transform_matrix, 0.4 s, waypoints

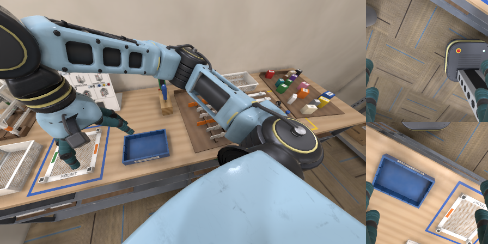R 348 7 1136, 0 0 -100, 0 100 0, 112, tips 19 -66 131, 19 66 131, -19 66 131, -19 -66 131. L 377 427 1142, 0 0 -100, 0 -100 0, 112, tips 19 66 131, 19 -66 131, -19 -66 131, -19 66 131. Base. Head -41 53. Camera 109 -47 1403, 45 -40 -80, -66 -75 0
right matrix: -1.000 0.000 -0.002 0.348 0.000 1.000 -0.002 0.007 0.002 -0.002 -1.000 1.136; gripper: 0.112; thumb: 0.019 -0.066 0.131; index: 0.019 0.066 0.131; middle: -0.019 0.066 0.131; ring: -0.019 -0.066 0.131
left matrix: 1.000 -0.001 -0.002 0.377 -0.001 -1.000 -0.002 0.427 -0.002 0.002 -1.000 1.142; gripper: 0.112; thumb: 0.019 0.066 0.131; index: 0.019 -0.066 0.131; middle: -0.019 -0.066 0.131; ring: -0.019 0.066 0.131
base: 0.000 0.000 0.000
head: -0.724 0.921

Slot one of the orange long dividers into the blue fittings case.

right matrix: -0.951 0.307 -0.042 0.414 0.305 0.952 0.036 -0.037 0.051 0.021 -0.998 1.118
left matrix: 1.000 -0.001 -0.001 0.378 -0.001 -1.000 -0.001 0.427 -0.001 0.001 -1.000 1.142
head: -0.721 0.920
